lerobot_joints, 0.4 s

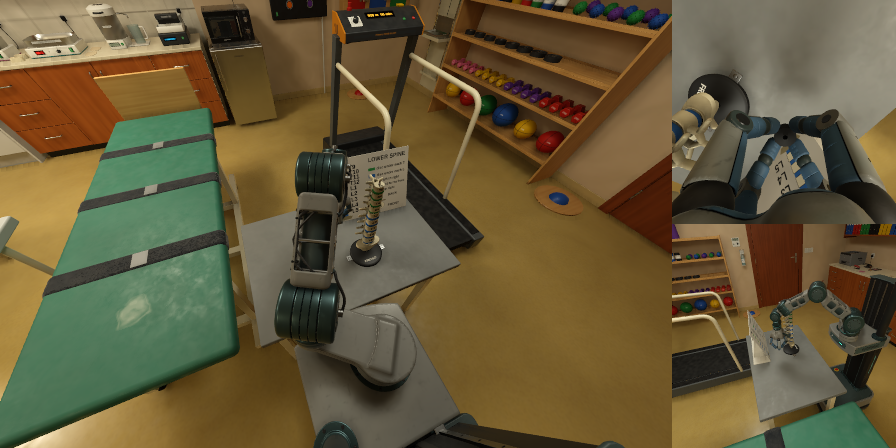R joints -51 80 45 84 0 51 -20, 565 -87 143, 0 0 -100, 99 -15 0, 24, tips 0 -21 157, 22 0 157, 0 22 157, -20 0 157. Torso joints 586. Base. Head -22 52. Camera 10 135 852, 58 -23 -78, -37 -93 0
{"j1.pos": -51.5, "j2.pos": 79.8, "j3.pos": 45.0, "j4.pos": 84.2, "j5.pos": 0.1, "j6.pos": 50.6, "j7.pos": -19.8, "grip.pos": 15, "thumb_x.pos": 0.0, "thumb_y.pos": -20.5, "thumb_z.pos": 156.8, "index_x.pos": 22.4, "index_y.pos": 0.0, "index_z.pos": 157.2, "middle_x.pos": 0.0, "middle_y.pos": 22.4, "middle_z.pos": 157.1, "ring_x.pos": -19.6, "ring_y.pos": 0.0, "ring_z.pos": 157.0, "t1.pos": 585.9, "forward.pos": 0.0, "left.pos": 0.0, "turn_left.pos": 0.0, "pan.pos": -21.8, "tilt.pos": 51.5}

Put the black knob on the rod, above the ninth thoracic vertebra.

{"j1.pos": -50.6, "j2.pos": 77.1, "j3.pos": 38.1, "j4.pos": 83.7, "j5.pos": 0.1, "j6.pos": 58.0, "j7.pos": -35.0, "grip.pos": 6, "thumb_x.pos": 0.0, "thumb_y.pos": -9.9, "thumb_z.pos": 151.6, "index_x.pos": 3.4, "index_y.pos": 0.0, "index_z.pos": 148.2, "middle_x.pos": 1.0, "middle_y.pos": 4.4, "middle_z.pos": 148.1, "ring_x.pos": -2.9, "ring_y.pos": 0.0, "ring_z.pos": 148.3, "t1.pos": 585.9, "forward.pos": 0.0, "left.pos": 0.0, "turn_left.pos": 0.0, "pan.pos": -21.7, "tilt.pos": 51.5}
